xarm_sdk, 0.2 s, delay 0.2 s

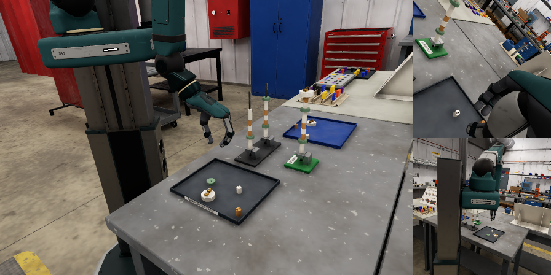R 220 366 163, 0 -1 -100, 43 90 -1, 22, tips 15 28 124, 21 65 125, 4 66 125. Base. Camera 878 368 473, -91 -4 -42, -1 100 -8
arm.set_servo_cartesian([220.5, 366.1, 163.1, -179.6, 0.2, 154.4])
arm.set_gripper_position(198)
arm.move_thumb(14.7, 28.3, 124.0)
arm.move_index(21.2, 65.4, 125.2)
arm.move_middle(4.4, 65.9, 124.6)
base.move(0.0, 0.0, 0.0)

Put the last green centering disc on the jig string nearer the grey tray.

arm.set_servo_cartesian([202.7, 348.9, 94.2, -179.5, 0.2, 155.7])
arm.set_gripper_position(323)
arm.move_thumb(14.7, 20.4, 124.0)
arm.move_index(21.3, 73.3, 125.2)
arm.move_middle(4.4, 73.0, 124.6)
base.move(0.2, 0.0, 0.0)
